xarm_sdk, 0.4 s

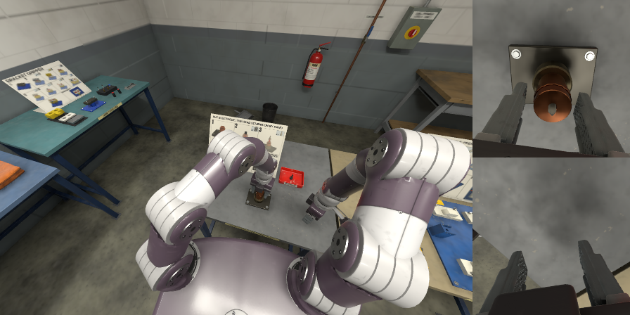R 309 -271 103, 1 0 -100, 78 -62 1, 59. L 399 -55 80, 0 0 -100, -31 -95 0, 53. Base. Camera 19 8 773, 64 9 -76, 13 -99 0
right.set_servo_cartesian([309.0, -270.9, 103.4, 179.7, -0.3, 51.6])
right.set_gripper_position(538)
left.set_servo_cartesian([399.0, -55.0, 80.4, -179.9, 0.2, -17.9])
left.set_gripper_position(481)
base.move(0.0, 0.0, 0.0)

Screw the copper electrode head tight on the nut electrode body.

right.set_servo_cartesian([309.1, -270.9, 103.4, 179.7, -0.3, 51.6])
left.set_servo_cartesian([399.3, -55.0, 80.3, -179.7, 0.0, -10.3])
left.set_gripper_position(444)
